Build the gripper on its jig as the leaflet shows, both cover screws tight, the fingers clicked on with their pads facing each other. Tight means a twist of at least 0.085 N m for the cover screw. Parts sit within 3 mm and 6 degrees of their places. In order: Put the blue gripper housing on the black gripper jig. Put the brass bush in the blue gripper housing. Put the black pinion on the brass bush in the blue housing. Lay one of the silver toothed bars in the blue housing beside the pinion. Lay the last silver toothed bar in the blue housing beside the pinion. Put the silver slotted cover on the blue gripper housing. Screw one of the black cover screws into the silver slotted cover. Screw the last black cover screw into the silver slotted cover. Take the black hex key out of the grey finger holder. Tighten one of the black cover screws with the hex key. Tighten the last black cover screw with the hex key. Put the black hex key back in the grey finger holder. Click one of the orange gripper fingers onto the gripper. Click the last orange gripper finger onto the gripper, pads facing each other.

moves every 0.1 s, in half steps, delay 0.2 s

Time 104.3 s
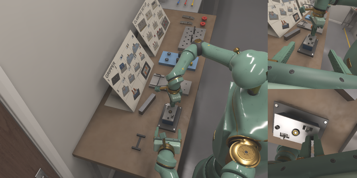C549 R541785466500600500500500600009e581735527 L530754409515534593599500484089e544721291

R503502503499622499500e504526496
R503502503499620499500e501512499
R503502503500622500500e500502500
R503502503501620499500e500500500
R503502503500620497500e500498500
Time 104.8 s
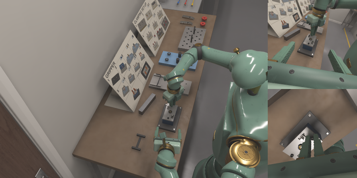C549 R541785466499600500590501544009e582740526 L530754409515534593599500484089e544721291

R503502503499622499500e501502499
R501502501499620499500
R501502501499612499500
R501502501500572500500
hold
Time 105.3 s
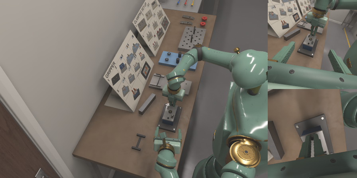C549 R541785466500600500581500441009e582743525 L530754409515534593599500484089e544721291

hold
hold
R501502501501502499515
R501502501501502499505
R501502501500500500500
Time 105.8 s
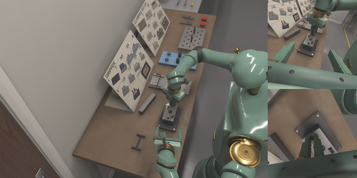C549 R541785466500600500573500431020e582744525 L530754409515534593599500484089e544721291

hold
R501492501500484500500
R500478500500458500500
R501474499500430500500
R501480499500406500500
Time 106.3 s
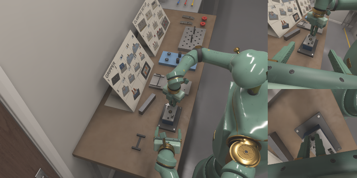C549 R541784467500600500581500442014e582742525 L530754409515534593599500484089e544721291

R501490499500394500500
R500494500500388500500
R500498500500386500500
R500498500501388501500
R500498500501390501500
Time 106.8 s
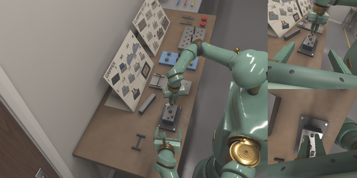C549 R541781466500600500594500534014e580732527 L530754409515534593599500484089e544721291

R501498499500388500500
R501500499500388500500
R501500501500388500500
R501498501500390500500
R500498500500390500500
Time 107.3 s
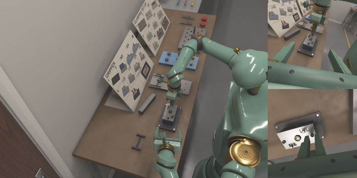C549 R541781467500600500517500598014e579723528 L530754409515534593599500484089e544721291

R501500499500388500500
R501500499499388501500
R500498500499388501500
R500498500501388501500
R500498500501390501500
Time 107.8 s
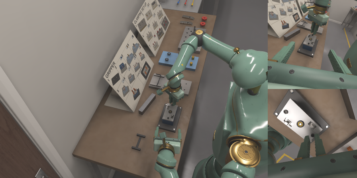C549 R541781467500600500424500565014e579716528 L530754409515534593599500484089e544721291

R501498499500390500500
R501500499500388500500
R500500500500388500500
R500498500500388500500
R501498499501388501500
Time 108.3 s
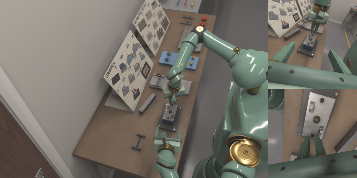C549 R541781467500600500405500468014e579710527 L530754409515534593599500484089e544721291

R501498499501390501508
R503498500500390500500
R501502501500394500500
R500506500500402500500
R500510500500428500500
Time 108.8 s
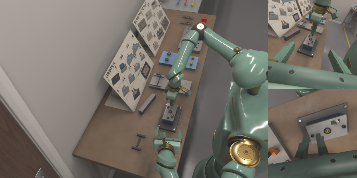C549 R541781467500600500479500402022e578704525 L530754409515534593599500484089e544721291

R501518499500466500500
R500518500501492501500
R501510501
R500504500500500500478
hold
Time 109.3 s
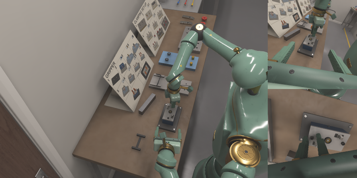C549 R541785467500600500512500401022e577705524 L530754409515534593599500484089e544721291

hold
R501500499
R501500499500526500500
R501500499500570500500
R500500500499602499500
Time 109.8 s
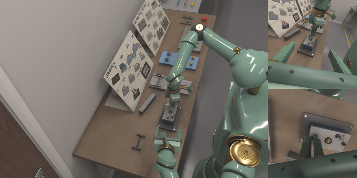C549 R541785467500600500505500400008e577705524 L530754409515534593599500484089e544721291

R500500500497610500500
R500500500500612500500
R500500500500612500500
R501500501500612500500
R501500501499612501500
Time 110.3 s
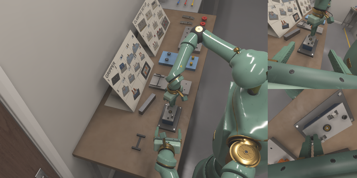C549 R541785466500600500419500442008e578710526 L530754409515534593599500484089e544721291

R501500501499612501500
R501500501499612499500
R501500501499610499500
R501500501500610500500
R501500501500612500500
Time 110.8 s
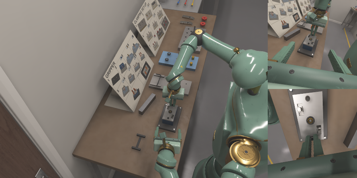C549 R541785466500600500409500541008e579717527 L530754409515534593599500484089e544721291

R501500501500612500500
R501500501499612499500e504536501
R503500500499612499500
R503500500500612500500
R503500500500610500500
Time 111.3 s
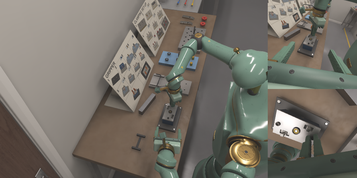C549 R541785466500600500490500600008e580725528 L530754409515534593599500484089e544721291

R503500500499612499500
R503500500499614499500
R501500501499612499500
R501500501500610500500
R501500501500612500500
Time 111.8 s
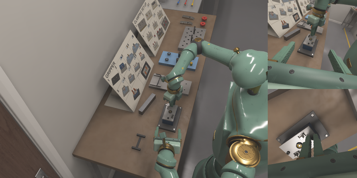C549 R541785466500600500581500559008e581733527 L530754409515534593599500484089e544721291

R501500501499612499500
R501500501499612499500
R501500501500610500500e503522494
R501502501500610500500
R501502501500612500500
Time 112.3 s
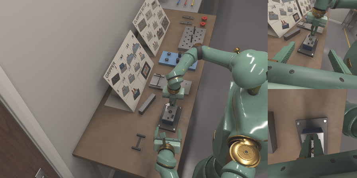C549 R541785466500600500591500460008e582741526 L530754409515534593599500484089e544721291

R501502501500588500500
R501502501500542500500
hold
R501502501500500500500
hold
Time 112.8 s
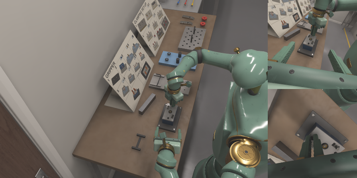C549 R541785466500600500552500415008e582745524 L530754409515534593599500484089e544721291

R501502501500498500514
R500502503500498500506
R501500501
hold
R501492499500484500500
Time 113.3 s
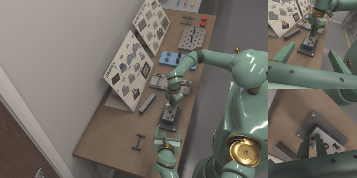C549 R541785467500600500552500415014e582746524 L530754409515534593599500484089e544721291

R501482499500458500500
R501478499500428500500
R500482500500402500500
R500490500500390500500
R500496500501386501500
